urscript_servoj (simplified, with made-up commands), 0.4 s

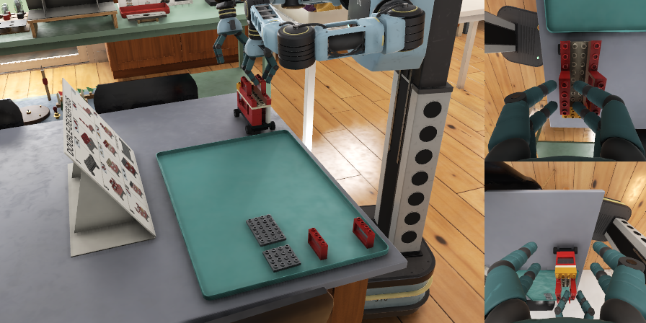R joints 60 58 -53 98 -86 95 24, 471 -241 918, -8 34 -94, -97 -22 1, 80, tips 19 -48 131, 19 48 131, -19 48 131, -19 -48 131. L joints 85 10 -85 94 -93 94 95, 402 -45 915, -3 -1 -100, 98 20 -3, 23, tips 18 19 130, 19 -20 131, -19 -20 131, -19 19 131. Torso joints 649. Base. Camera 574 1417 1510, -6 -85 -52, -100 9 -3
right: servoj([1.0401, 1.0053, -0.9207, 1.7090, -1.4936, 1.6595, 0.4112])
right: rq_move(73)
right: set_thumb([0.019, -0.048, 0.131])
right: set_index([0.019, 0.048, 0.131])
right: set_middle([-0.019, 0.048, 0.131])
right: set_ring([-0.019, -0.048, 0.131])
left: servoj([1.4802, 0.1799, -1.4803, 1.6486, -1.6269, 1.6405, 1.6638])
left: rq_move(203)
left: set_thumb([0.018, 0.019, 0.130])
left: set_index([0.019, -0.020, 0.131])
left: set_middle([-0.019, -0.020, 0.131])
left: set_ring([-0.019, 0.019, 0.131])
set_torso([0.649])
set_base([0.000, 0.000, 0.0000])

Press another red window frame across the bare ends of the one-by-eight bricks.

right: servoj([1.0252, 1.0046, -0.9230, 1.7085, -1.5030, 1.6463, 0.4053])
right: set_thumb([0.019, -0.049, 0.131])
right: set_ring([-0.019, -0.047, 0.131])
left: servoj([1.5116, 0.2347, -1.4422, 1.7112, -1.5848, 1.6808, 1.6738])
left: rq_move(201)
set_torso([0.656])
